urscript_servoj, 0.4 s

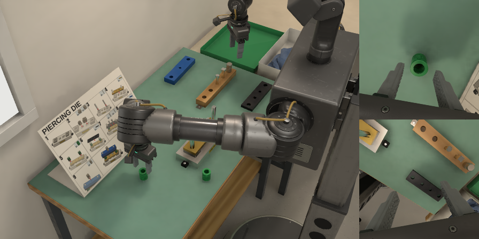R joints 127 46 -117 135 -73 19 -46, 394 -296 1138, 0 1 -100, 67 -74 -1, 70. L joints 96 25 -128 93 -55 4 60, 537 237 913, 0 0 -100, 99 -13 0, 49. Torso joints 829. Base. Camera -41 1043 2119, 33 -63 -70, -89 -45 -2
servoj([2.2203, 0.8045, -2.0377, 2.3632, -1.2679, 0.3237, -0.8022]) # right
rq_move(93) # right
servoj([1.6707, 0.4303, -2.2255, 1.6223, -0.9547, 0.0627, 1.0492]) # left
rq_move(141) # left
set_torso([0.829])
set_base([0.000, 0.000, 0.0000])

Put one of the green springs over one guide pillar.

servoj([2.3709, 0.9390, -2.1791, 2.3220, -1.3157, 0.3672, -1.5778]) # right
servoj([1.6719, 0.4296, -2.2252, 1.6210, -0.9558, 0.0648, 1.0488]) # left
set_base([0.000, 0.000, 0.0003])
